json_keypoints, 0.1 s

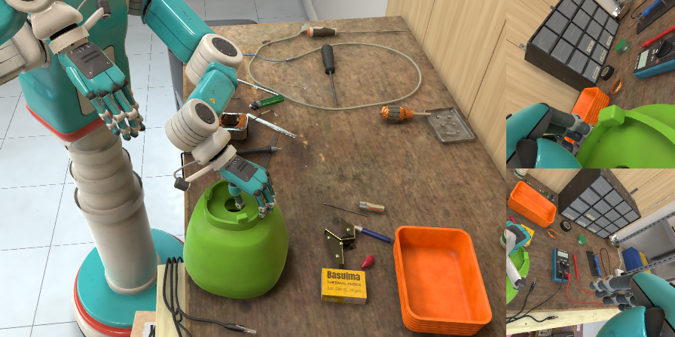R 363 -146 347, 0 0 -100, 100 0 0, 63, tips 10 -8 81, 14 69 82, 3 70 83, -8 70 80, -19 69 68. L 484 -28 142, 24 3 -97, -96 -16 -24, 20, tips 10 -10 82, 13 -40 83, 2 -41 83, -8 -38 80, -18 -37 72. Camera 788 -404 728, -44 54 -71, 78 63 -1
{"right": {"points": [363.6, -146.0, 467.2, 321.7, -146.0, 347.3, 405.1, -145.9, 347.1], "thumb": [9.9, -7.6, 81.3], "index": [13.9, 69.4, 82.1], "middle": [2.6, 69.8, 82.7], "ring": [-8.3, 70.1, 80.3], "little": [-18.6, 68.6, 67.6]}, "left": {"points": [455.1, -31.6, 258.0, 464.7, -31.0, 136.7, 503.2, -24.4, 146.4], "thumb": [9.8, -10.2, 81.9], "index": [13.1, -40.2, 82.6], "middle": [2.3, -40.6, 82.6], "ring": [-7.8, -37.6, 79.8], "little": [-18.2, -36.6, 72.3]}}

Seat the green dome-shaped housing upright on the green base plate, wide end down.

{"right": {"points": [363.5, -145.9, 467.2, 321.7, -146.0, 347.3, 405.1, -145.9, 347.2]}, "left": {"points": [455.0, -31.7, 258.5, 470.8, -30.0, 138.8, 496.5, -25.6, 145.3], "thumb": [9.8, -27.1, 78.9], "index": [13.1, -29.2, 79.6], "middle": [3.3, -31.6, 79.5], "ring": [-7.5, -36.0, 79.1], "little": [-18.2, -33.6, 72.3]}}
